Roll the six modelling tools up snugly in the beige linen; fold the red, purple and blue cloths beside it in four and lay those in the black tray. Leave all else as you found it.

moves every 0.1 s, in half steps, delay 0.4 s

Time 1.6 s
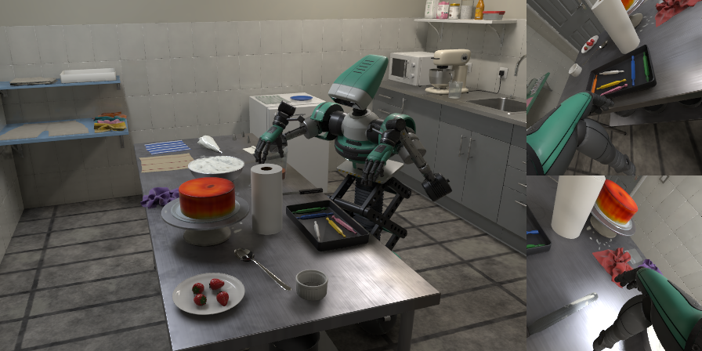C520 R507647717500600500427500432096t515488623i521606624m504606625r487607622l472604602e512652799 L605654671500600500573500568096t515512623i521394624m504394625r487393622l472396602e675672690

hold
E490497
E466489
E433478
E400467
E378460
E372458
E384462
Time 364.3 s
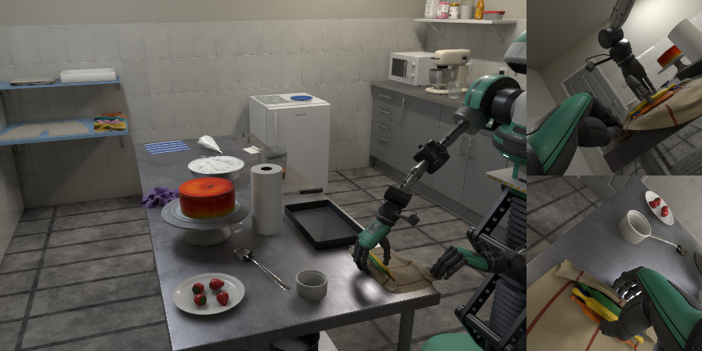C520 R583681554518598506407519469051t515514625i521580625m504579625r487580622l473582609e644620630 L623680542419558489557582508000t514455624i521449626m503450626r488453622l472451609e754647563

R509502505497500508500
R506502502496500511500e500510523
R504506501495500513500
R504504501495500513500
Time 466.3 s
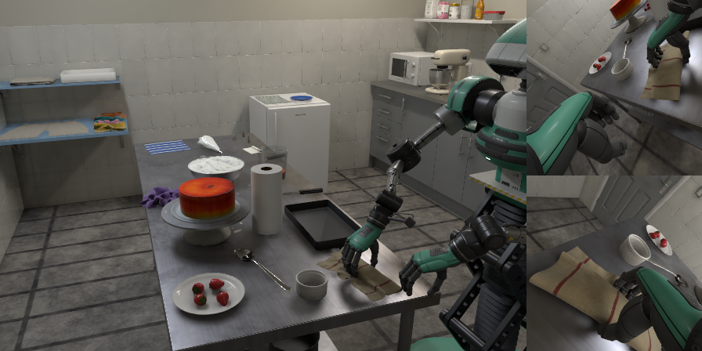C520 R572683551500600500415500447055t516508625i521578625m504577625r487573621l472574609e624623643 L595662495487599503595514473036t515479624i521428625m504427625r488428622l472425609e707624489

hold
hold
hold
hold
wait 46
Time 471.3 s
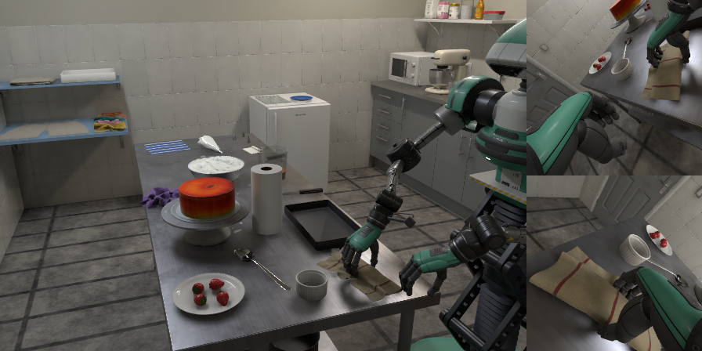C520 R572683551500600500415500447055t516508625i521578625m504577625r487573621l472574609e624623643 L595662495487599503595514473036t515479624i521428625m504427625r488428622l472425609e707624489

hold
hold
hold
hold
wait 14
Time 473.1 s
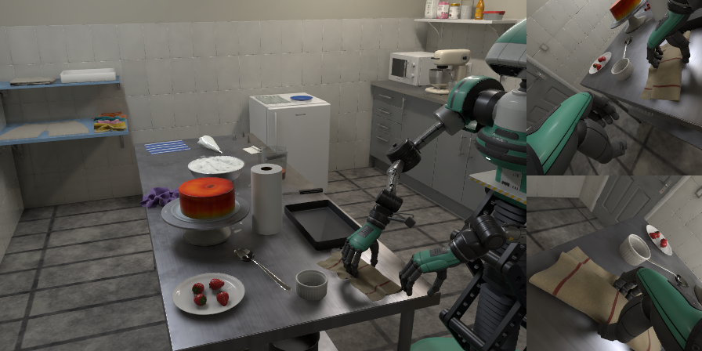C520 R572683551500600500415500447054t516508625i521578625m504577625r487573621l472574609e624623643 L595662495487599503595514473036t515479624i521428625m504427625r488428622l472425609e707624489

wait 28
R500498500
hold
R500494500
R500490500
R500490500
R500490500
R500490500
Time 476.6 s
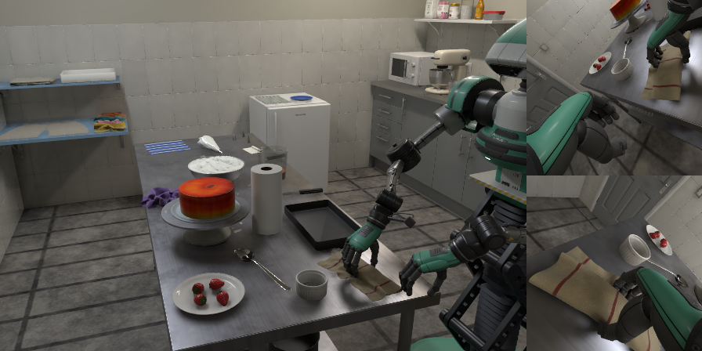C520 R572683551500600500415500447054t516508625i521578625m504577625r487573621l472574609e624623643 L595662494487599503595514473036t515479624i521428625m504427625r488428622l472425609e707624489

R500490500l500499500
R503492499r500499500
Rt500509499i500496499m500496499r500498500l500498500
R500498500i500496500m500495500r500497500l500497500
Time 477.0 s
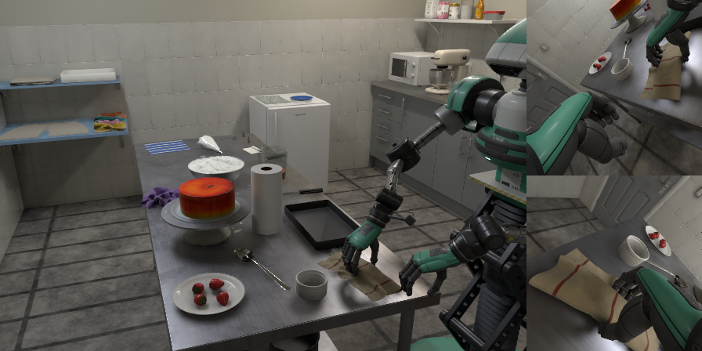C520 R572681551500600500415500447053t515509625i521578625m504576625r487573621l472574609e623623644 L595662494487599503595514473036t515479624i521428625m504427625r488428622l472425609e707624489

Rt500507499i500496500r500497500
Ri500496500
Rt500508499i500495499m500495499r500498500l500499500
Rr500498500l500499500
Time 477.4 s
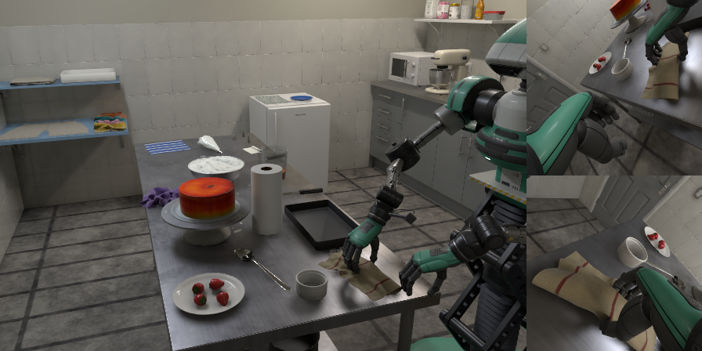C520 R572680551500600500415500447046t515514624i521576625m504574625r487571621l472572609e623623644 L595662495487599503595514473036t515479624i521428625m504427625r488428622l472425609e707624489

hold
hold
hold
hold
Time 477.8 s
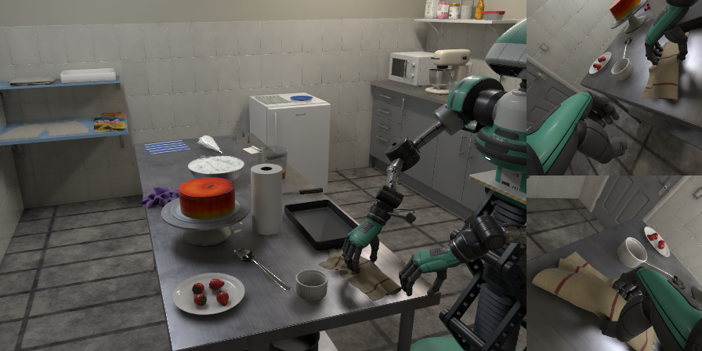C520 R572679551500600500415500447044t515514624i521574625m503573626r487568621l472570609e623623644 L595662495487599503595514473036t515479624i521428625m504427625r488428622l472425609e707624489

hold
hold
hold
hold
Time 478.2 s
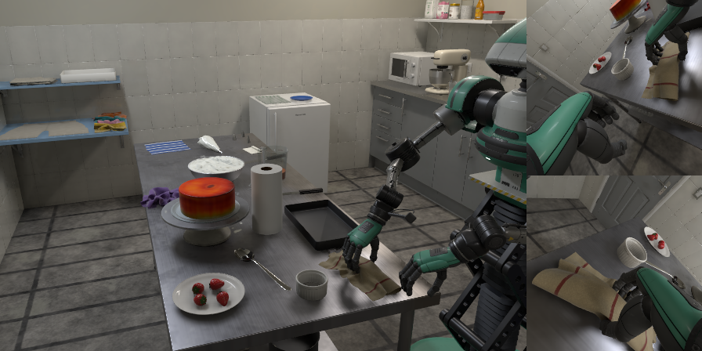C520 R572679551500600500415500447044t515514624i521574625m503573625r487568621l472570609e623623644 L595662495487599503595514473036t515479624i521428625m504427625r488428622l472425609e707624489

hold
hold
hold
Rl500499500
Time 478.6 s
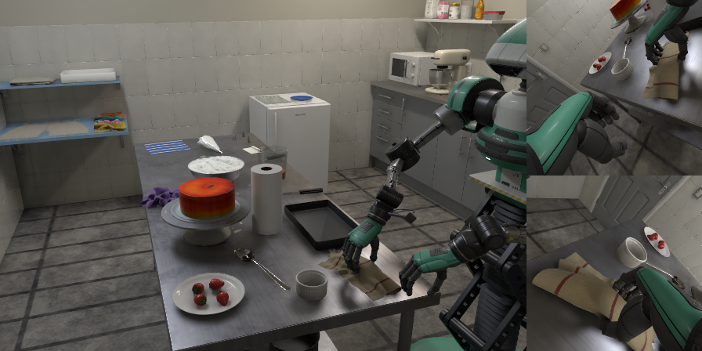C520 R572679551500600500415500447044t515514624i521574625m503573625r487568621l472570609e623623644 L595662495487599503595514473036t515479624i521428625m504427625r488428622l472425609e707624489

hold
hold
hold
hold
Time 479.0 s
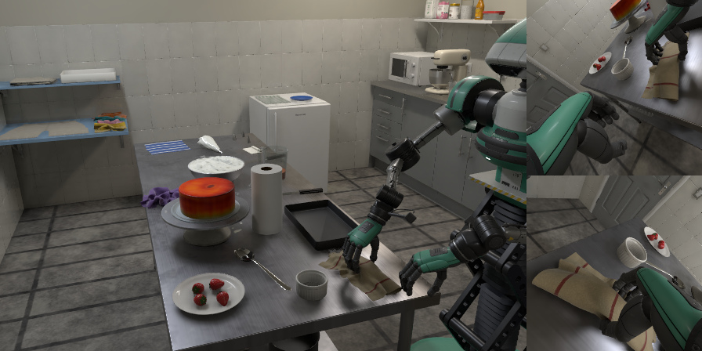C520 R572679551500600500415500447044t515514624i521574625m503573625r487568621l472570609e623623644 L595662495487599503595514473036t515479624i521428625m504427625r488428622l472425609e707624489

hold
hold
hold
hold
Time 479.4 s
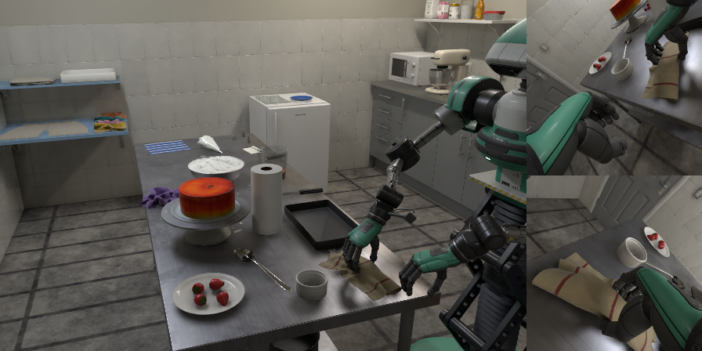C520 R572679551500600500415500447044t515514624i521574625m503573625r487568621l472569609e623623644 L595662495487599503595514473036t515479624i521428625m504427625r488428622l472425609e707624489

hold
Rt500508500r500499500
hold
hold
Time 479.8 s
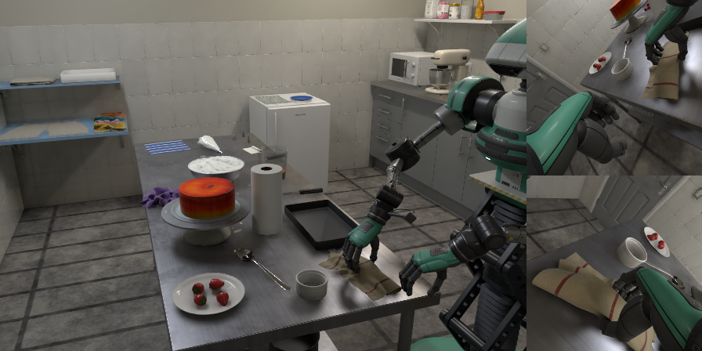C520 R572679551500600500415500447043t515515624i521573625m503572625r487568621l472569609e623623644 L595662495487599503595514473036t515479624i521428625m504427625r488428622l472425609e707624489

Ri500496500m501496499
R500502500r500499500
Rt500509499l500499500
hold
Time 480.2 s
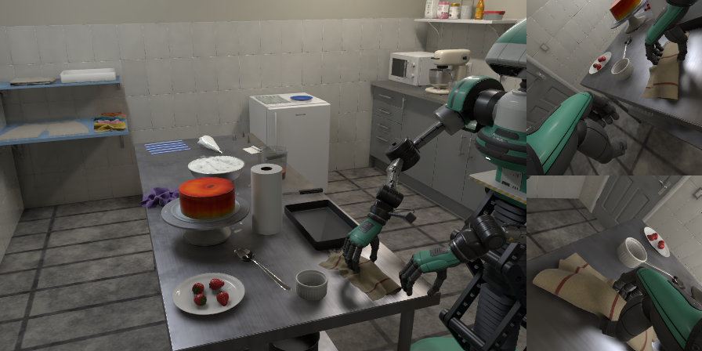C520 R572679551500600500415500447043t515515624i521573625m503572625r487567621l472569609e623623644 L595662495487599503595514473036t515479624i521428625m504427625r488428622l472425609e707624489

Rr500499500
Rm500496499
hold
hold
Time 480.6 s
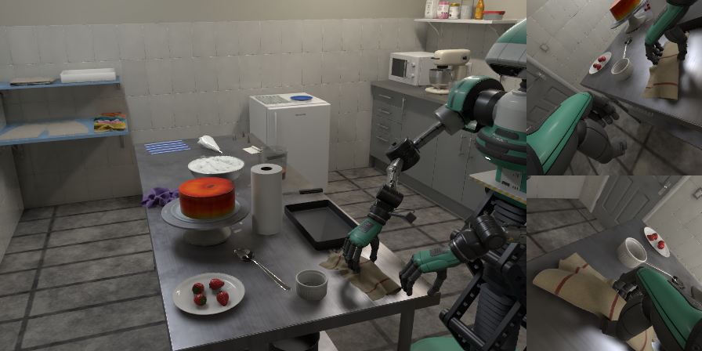C520 R572679551500600500415500447042t515515624i521573625m504572625r487567621l472568609e623623644 L595662495487599503595514473036t515479624i521428625m504427625r488428622l472425609e707624489

hold
hold
hold
hold
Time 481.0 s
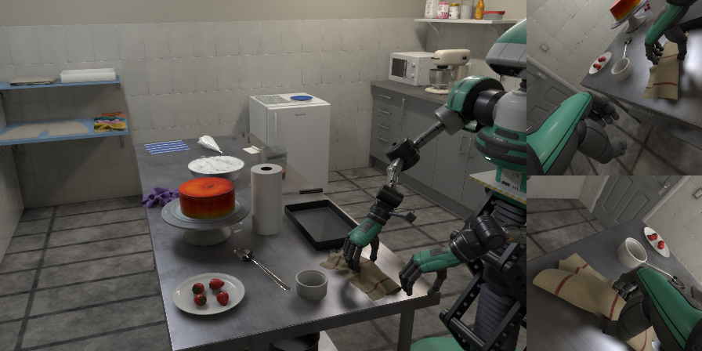C520 R572679551500600500415500447042t515515624i521573625m504572625r487567622l472568609e623622644 L595662495487599503595514473036t515479624i521428625m504427625r488428622l472425609e707624489

hold
hold
hold
hold
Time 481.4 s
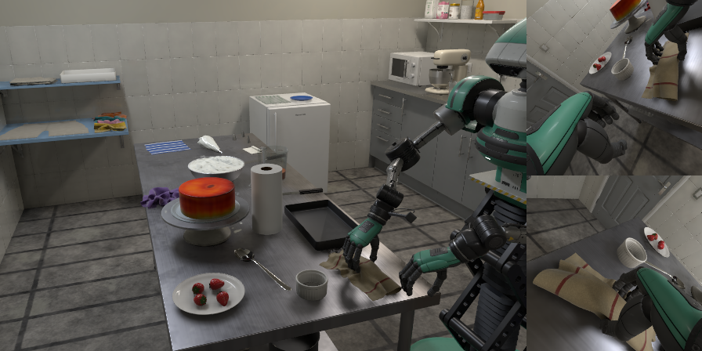C520 R572679551500600500415500447042t515515624i521573625m504571625r487567622l472568609e623622644 L595662495487599503595514473036t515479624i521428625m504427625r488428622l472425609e707624489

R499502502
R501500503r500499500
R502498501
R502496501t500508499i500496499m500496499l501499500
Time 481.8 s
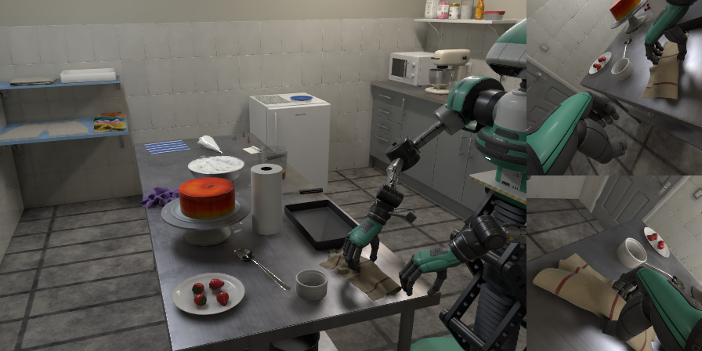C520 R572679551500600500415500447041t515515624i521573625m504571625r487567622l472568609e623622644 L595662495487599503595514473036t515479624i521428625m504427625r488428622l472425609e707624489

R500494500m500496500r500499500
R500492500m500496500
R500492500t500507499i500497500m500496500r500498500l500499500
R498492499i500497500
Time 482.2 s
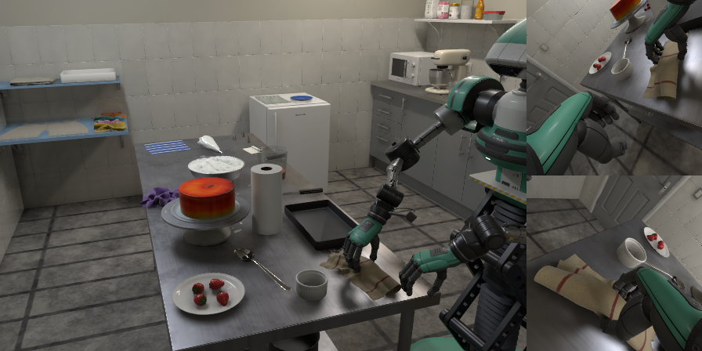C520 R573678551500600500415500447039t515517624i521572625m504571625r487566622l472568609e623622644 L595662495487599503595514473036t515479624i521428625m504427625r488428622l472425609e707624489

R498492499t500506499i500497500m500496499l500498500
Rt500506500i500497500m500496499r500498500l500498500
Ri500497500l500498500
Rt500504500i500497500m500497500r500498500l500498500
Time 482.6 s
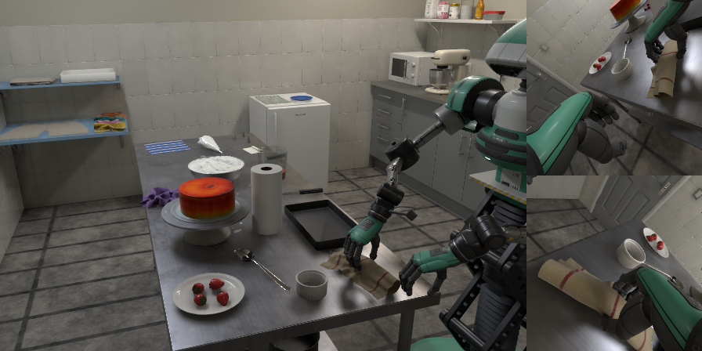C520 R573677551500600500415500447033t515521624i521570625m504568625r487565622l473567609e623622644 L595662494487599503595514473036t515479624i521428625m504427625r488428622l472425609e707624489

Ri500497500m500497500r500497500l500498500
Rm500497500l500498500
Rt500502500r500497500l500498500
R500500500l500498500
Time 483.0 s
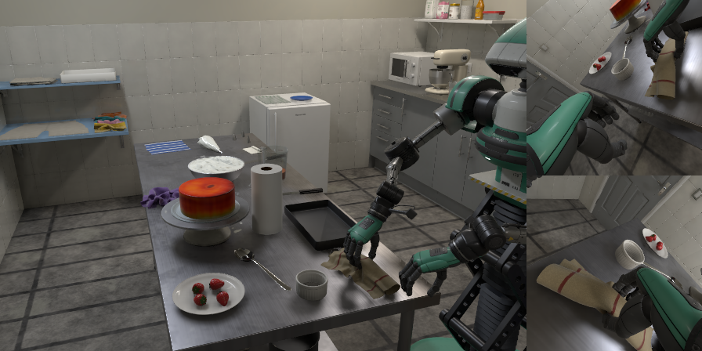C520 R572676551500600500415500447027t515524624i521567625m504565625r487563622l473564609e622622644 L595662494487599503595514473036t515479624i521428625m504427625r488428622l472425609e707624489

Rl500498500
Rt500502500m500498500
Rm500498500r500499500l500499500
Rt500501500i500502500m500504500r500504500l500504500
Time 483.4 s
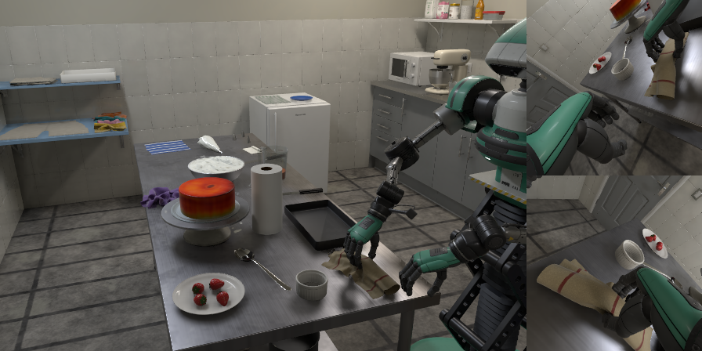C520 R572676551500600500415500447026t515524624i521566625m504564625r487559622l472562609e622622644 L595662494487599503595514473036t515479624i521428625m504427625r488428622l472425609e707624489

Rt500499500i500504500m500508500r501510500l499511500
Rl500511500
Rr500507500
Rm500501500
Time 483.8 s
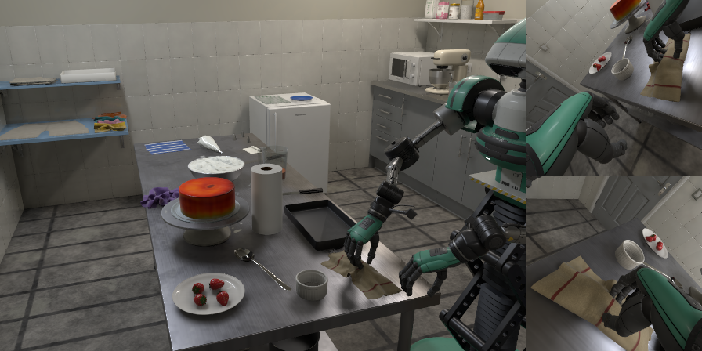C520 R572676551500600500415500447023t515525624i521565625m504562625r487559622l472560609e622622644 L595662494487599503595514473036t515479624i521428625m504427625r488428622l472425609e707624489

hold
Rt500495500i500505500m500504500r500505500l500505500
R500500500t500490500i500511500m500510500r500510500l501509500
Rt500485500i500515500m500515500r500512500l500514500
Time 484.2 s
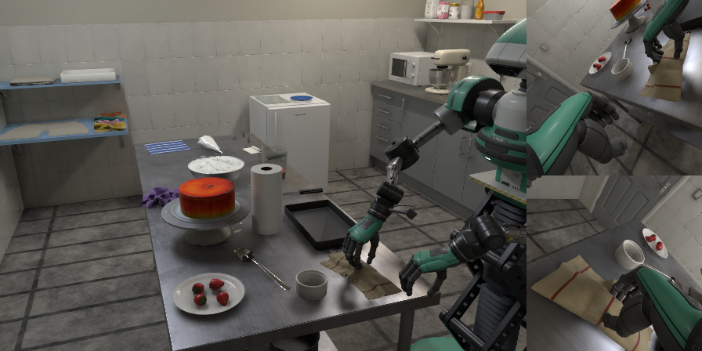C520 R572676551500600500415500447029t515525624i521569625m504569625r488569622l472572609e622622644 L595662494487599503595514473036t515479624i521428625m504427625r488428622l472425609e707624489

Rt500483500i500517500m500517500r500514500l500516499
Rt500482500i500517500m500517500r500517500l500516497
Rt500484500i500512500m500515500r500515500l500512496
Ri500509500r500511500
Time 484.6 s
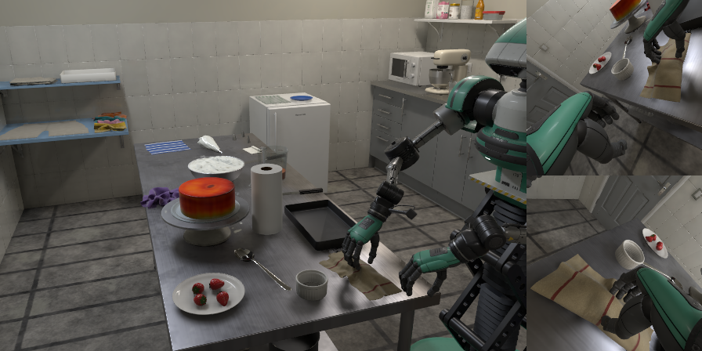C520 R572676551500600500415500447048t515515624i521579625m504579625r487579622l473581609e622622644 L595662494487599503595514473036t515479624i521428625m504427625r488428622l472425609e707624489

hold
hold
hold
hold
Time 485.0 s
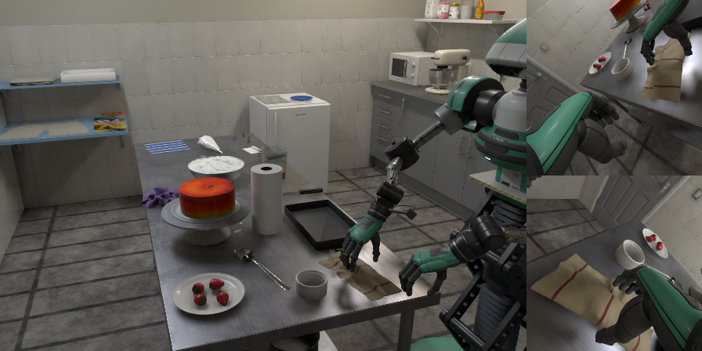C520 R572676551500600500415500447088t515495624i521597625m504598625r487597622l472598606e622622644 L595662494487599503595514473036t515479624i521428625m504427625r488428622l472425609e707624489

R500500500
R500502500
R503506499
R503510499
R500512500
R497514501
R498516499
R500514500
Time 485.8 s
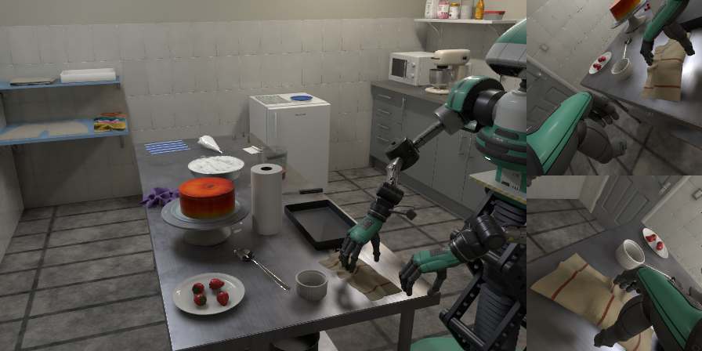C520 R573677551500600500415500447090t515494624i521599625m504599625r487599622l472599605e623622644 L595662494487599503595514473036t515479624i521428625m504427625r488428622l472425609e707624489

R500512500
R500508500
R500504500
hold
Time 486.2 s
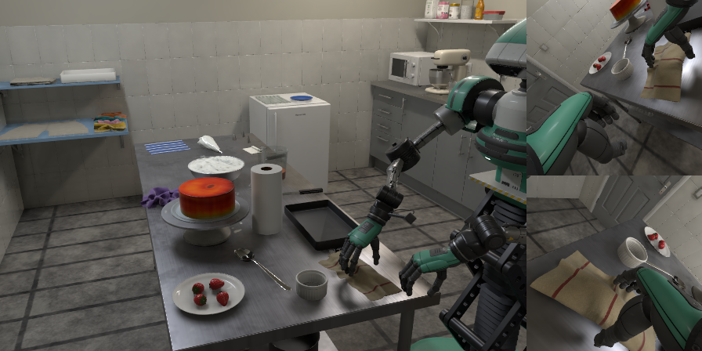C520 R572680550500600500415500447090t515494624i521599625m504599625r487599622l472599605e623623643 L595662495487599503595514473036t515479624i521428625m504427625r488428622l472425609e707624489

hold
R501500503t500502500i500498500m500498500r500499500l500498501
R501500503502502501500t500508500i500492500m500492500r500493500l500496502
R501502503503504499500t500502500i500499500m500499500r500495500
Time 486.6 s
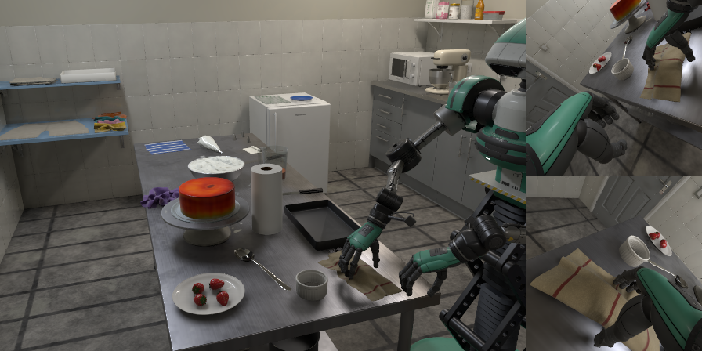C520 R572682550500600500415500447090t515494624i521599625m504599625r487599622l472599605e624623643 L595662494487599503595514473036t515479624i521428625m504427625r488428622l472425609e707624489

R501502503501504498500t500506501i500498500m500499500r500495500l500496502
R501502504500506500500t500503500i500497500m500496500
R500502506500506500500i500496500m500495500r500496500l500496501
Ri500496500m500495500
R499500502501502498500t500499500i500499500m500499500r500496500l500497501
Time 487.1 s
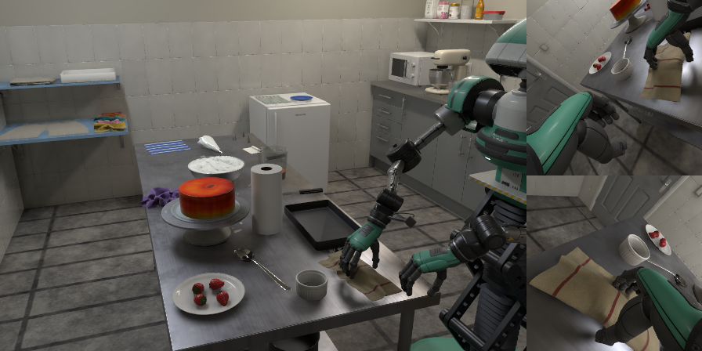C520 R572682551501600501414501449082t515499625i521595626m504596625r487594622l472596607e624624643 L595662495487599503595514473036t515479624i521428625m504427625r488428622l472425609e707624489

Rt500505500i500497500m500499500r500496500l500497501
R500500500t500501500i500499500m500499500r500500499l500501500
Rt500501500r500498500l500498500
Rt500504500i500497500m500497500r500497500l501497500
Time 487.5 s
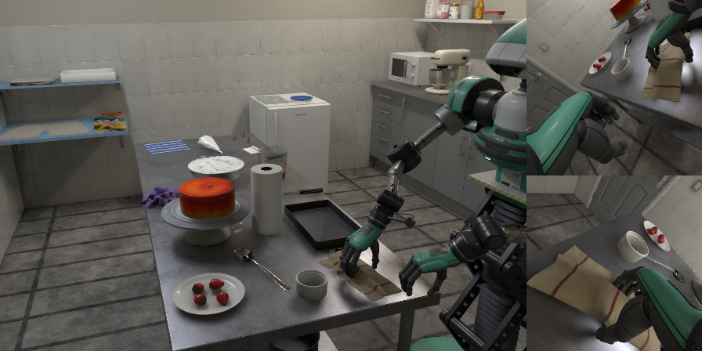C520 R572683552501600501413501451073t515502625i521591626m504591625r487590622l472591608e624624643 L595662495487599503595514473036t515479624i521428625m504427625r488428622l472425609e707624489

Rt500501500i500499500m500499500r500499500l501499500
Ri500499500m500498500r500498500l500497500
Rt499503500i500496500m500495500r500495500l500494500
hold
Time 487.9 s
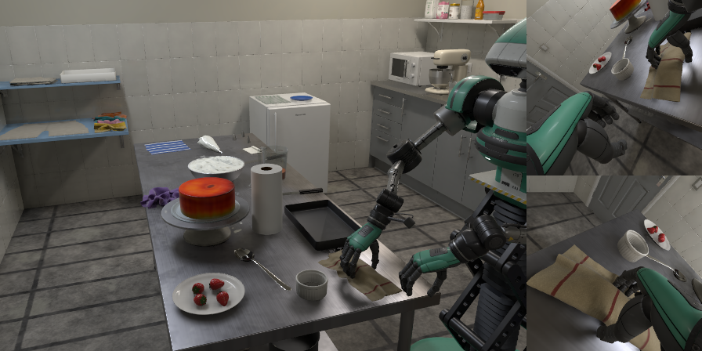C520 R572683552502600501412502452069t515505625i521589626m504589625r487587622l472588609e624624643 L595662494487599503595514473036t515479624i521428625m504427625r488428622l472425609e707624489

Ri500496500m500495500r500495500l500495500
Rt500503500i500495500m500495500r500495500l500494500
Rm500495500r500495500l500494500
Rt500503500i500495500m500495500r500495500l500494500
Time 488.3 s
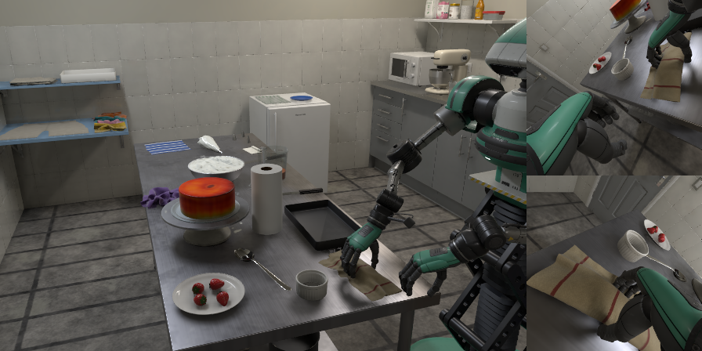C520 R572683552502600501412502452062t515508625i521585626m504585625r487582622l473582609e624624643 L595662494487599503595514473036t515479624i521428625m504427625r488428622l472425609e707624489

Ri500495500m500495500r500495500l500495500
Rt500499500i500495500m500495500r500495500l500495500
Ri500495500m500494500r500494500l500495500
Ri500495500m500494500r500494500l500495500
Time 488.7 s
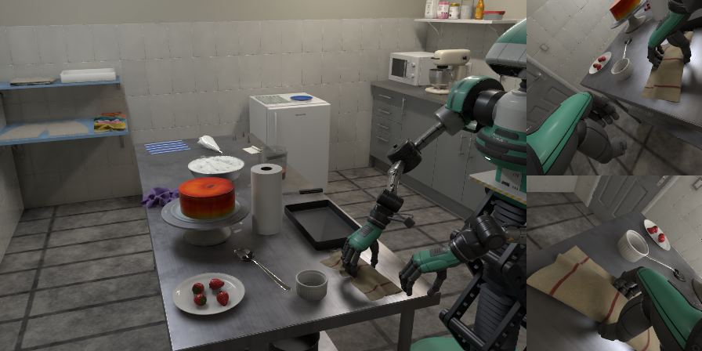C520 R572683552502600501412502452057t515508625i521581626m504580626r487578622l473575609e624624643 L595662494487599503595514473036t515479624i521428625m504427625r488428622l472425609e707624489

Rt500501500i500494500m500494500r500494499l500495500
Rt500501500i500494500m500494500r500493499l500495500
Rt500501500i500494500m500493500l500495500
Ri500493499m500493499r500494500l500495500
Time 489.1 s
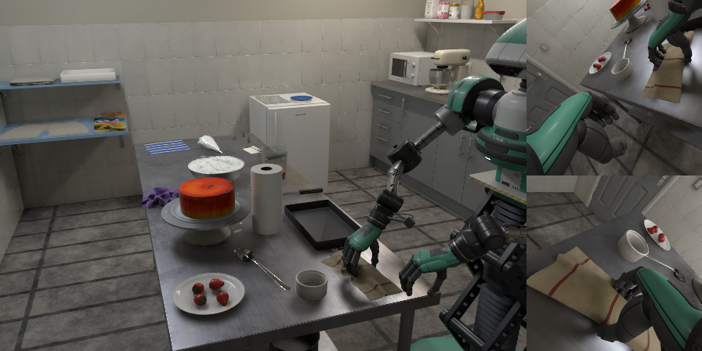C520 R572683552502600501412502452056t515504625i521576626m504574626r487571622l472568609e624624643 L595662494487599503595514473036t515479624i521428625m504427625r488428622l472425609e707624489

Rt499502500i500493499m500493499r500495500l500495500
Ri500493499m500493499r500494500l500495500
Rt499503500i500494500m500493499r501494500l500495500
Ri500494500m500493499r501493499l500495500
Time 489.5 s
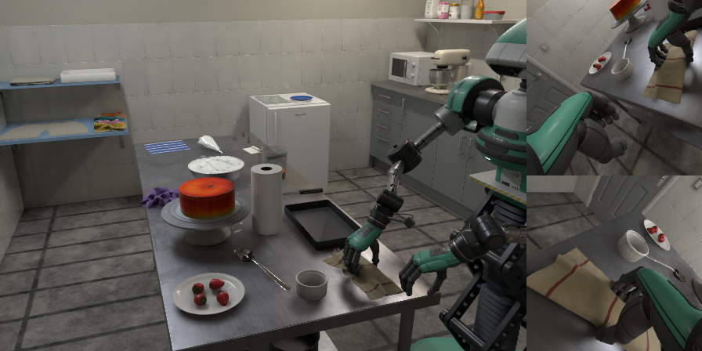C520 R572683552501600501412502452055t516500624i521571626m504569626r487566622l472562609e624624643 L595662494487599503595514473036t515479624i521428625m504427625r488428622l472425609e707624489

Rt499503500i500494499m500498499r501492499l500495500
Ri500492499r500492499l500495500
Rt498506501i500495499m500497499r500497499l500504500
Rt498510501i500494499m500496499r500496498l501507500
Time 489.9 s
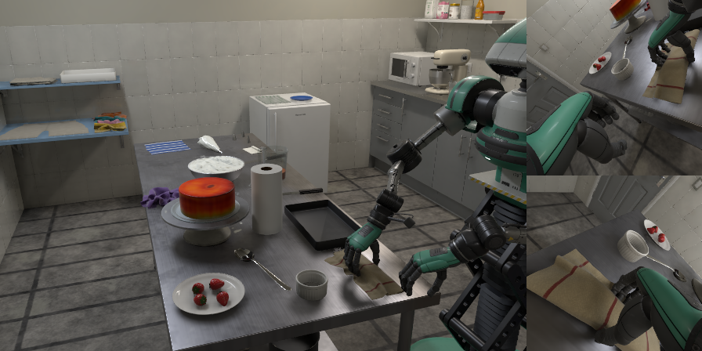C520 R572683552501600501412502452054t516498624i521568626m504565626r487562623l472556609e624624643 L595662494487599503595514473036t515479624i521428625m504427625r488428622l472425609e707624489

Rr501497498
hold
hold
R502498501499500502500
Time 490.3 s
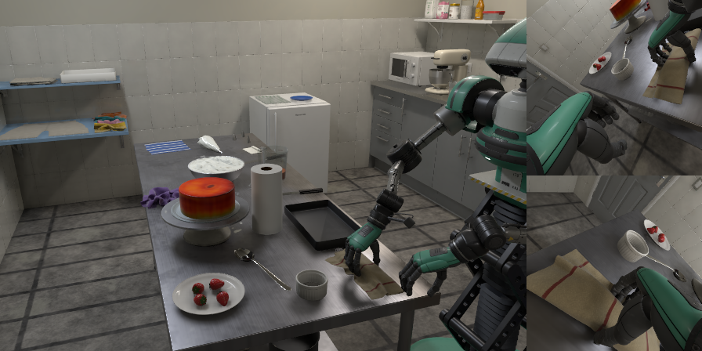C520 R572683552501600501412502452054t517496624i521566626m504563626r487560623l472558609e624624643 L595662494487599503595514473036t515479624i521428625m504427625r488428622l472425609e707624489

R502496501498500506500
R501496503495500509500
R501494503493500513500e500502519
R504494501493500513500
R504492501493500513500
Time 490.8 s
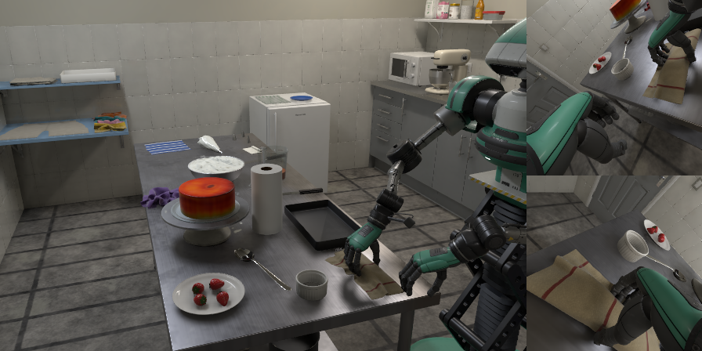C520 R573683552501600501412501452053t517496624i521566626m504563626r488561622l473560609e624624643 L595662494487599503595514473036t515479624i521428625m504427625r488428622l472425609e707624489

R504494501493500513500
R504494501493500513500
R503494503492500512500
R503494503492500512500r500498499
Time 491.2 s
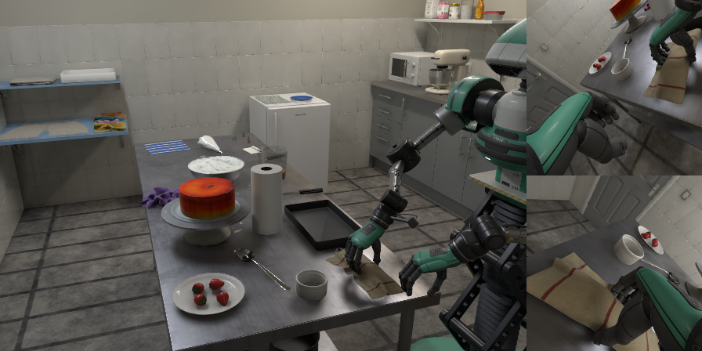C520 R573682552492600496413491452053t517496624i521566626m504563626r488561622l473560609e625625647 L595662495487599503595514473036t515479624i521428625m504427625r488428622l472425609e707624489

R503496503494500511500
R502496501497500508500
R502498501499500504500
hold
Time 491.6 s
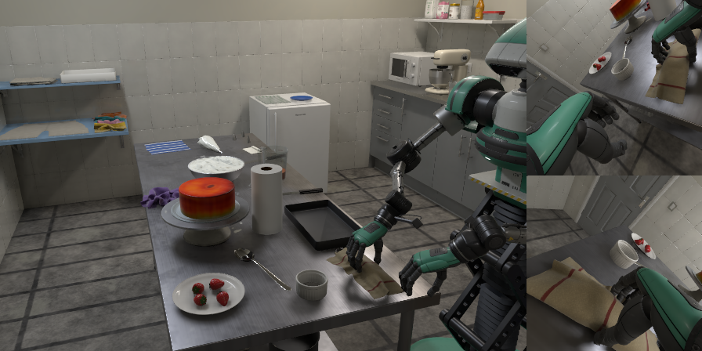C520 R573681552483598491414481453053t517496624i521566626m504563626r488561622l473560609e627627651 L595662494487599503595514473036t515479624i521428625m504427625r488428622l472425609e707624489

hold
hold
hold
hold
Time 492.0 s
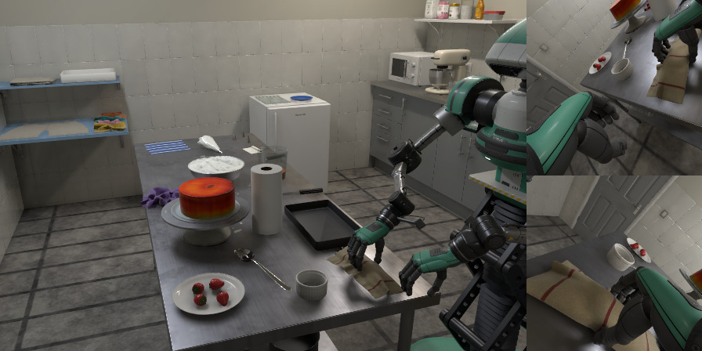C520 R573680552479597489415476453053t516496624i521566626m504563626r487561622l473560609e627628652 L595662494487599503595514473036t515479624i521428625m504427625r488428622l472425609e707624489

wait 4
R502498501499500504500
R502496501496500505500
R504496501495500509500
R506494502493500513500
R506494502493500514500
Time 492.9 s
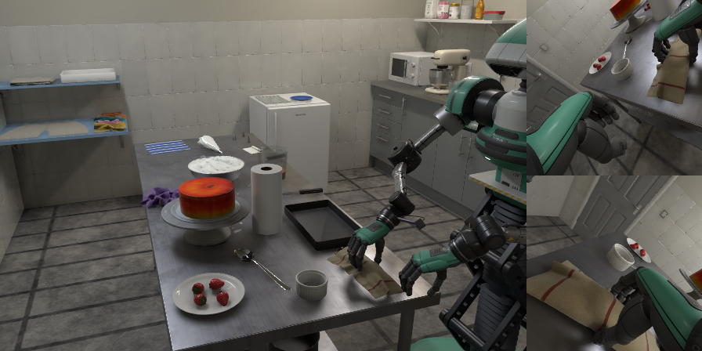C520 R573680552478597489415476453053t516496624i521566626m504563626r487561622l473560609e627628652 L595662494487599503595514473036t515479624i521428625m504427625r488428622l472425609e707624489

R505494504491500514500
R504494506491500514500
R505494504493500514500
R505494504492500516500t500507501l500499500
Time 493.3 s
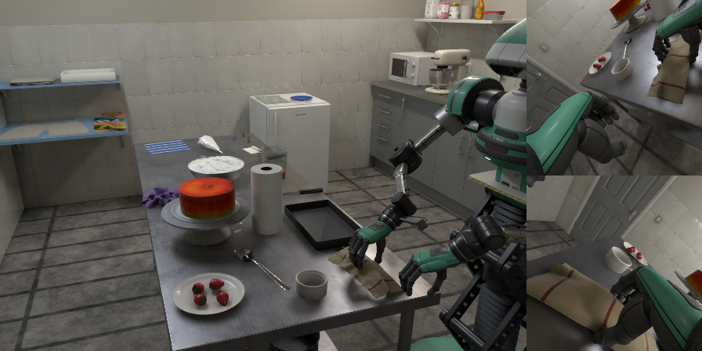C520 R574679552471595485417468454053t516496624i521565626m504563626r487561622l473560609e629630654 L595662494487599503595514473036t515479624i521428625m504427625r488428622l472425609e707624489

R506496502493500514500t500507501i500496499m500498500l500498500
R504496501494500511500t500507500e506504508
R504496501495500509500t500506500
hold
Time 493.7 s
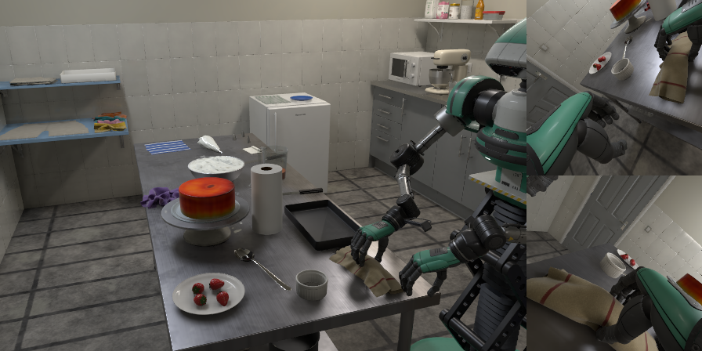C520 R574677553462590479421457457045t515502625i521563626m504562625r487559622l473560609e632632657 L595662495487599503595514473036t515479624i521428625m504427625r488428622l472425609e707624489

Rt500506500i500495499m500496499l500498500
hold
Rt500506500i500495499m501496499l500498500
Rt500507500i500494499m501496499l500498500
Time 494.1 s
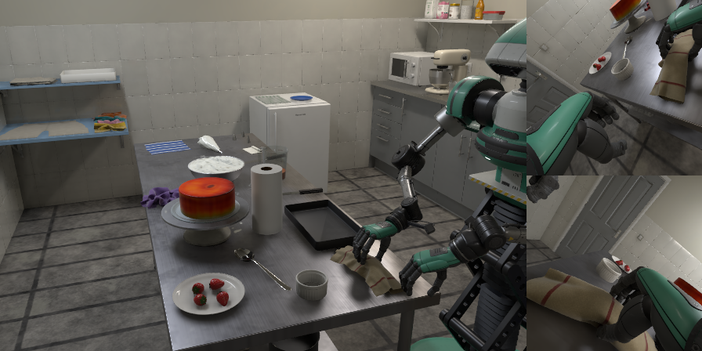C520 R575676553455586475425449458042t515505625i521562625m504561625r488559621l473558609e633633658 L595662495487599503595514473036t515479624i521428625m504427625r488428622l472425609e707624489

Rt500508500i499493499m500494499l500497500
Rt500509500l500497500
Rt500510500i499492499m500493499l500497500
Rt500510499i500492498m501493499l500496500
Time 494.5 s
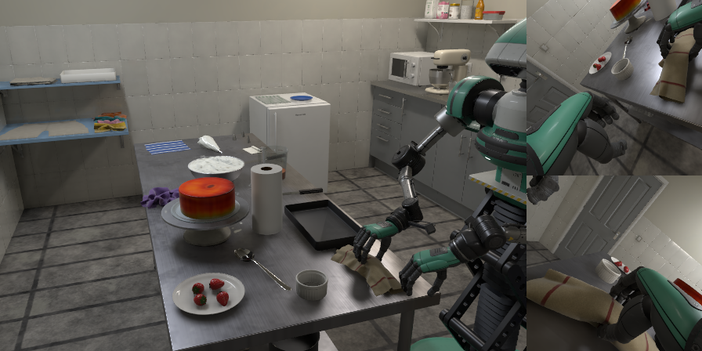C520 R575676553455586475425449459040t516505625i521561626m504559625r488559621l473556609e633633658 L595662495487599503595514473036t515479624i521428625m504427625r488428622l472425609e707624489

Rt500511499i500491498l500496500
Rt500510499i500491498m500492498
Rt500508500i500492499m500493499
Rt500508500m500493499
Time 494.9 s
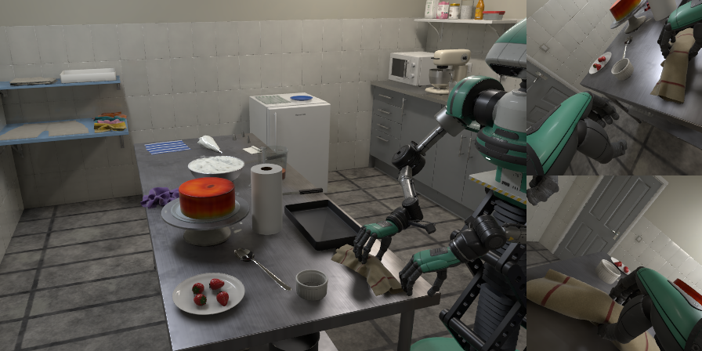C520 R575676553455586475425448459035t515507625i521558626m504557626r488559621l472552609e633633658 L595662495487599503595514473036t515479624i521428625m504427625r488428622l472425609e707624489

Rt500509500i499491497m501492498
Rt500511499i499490496
hold
hold
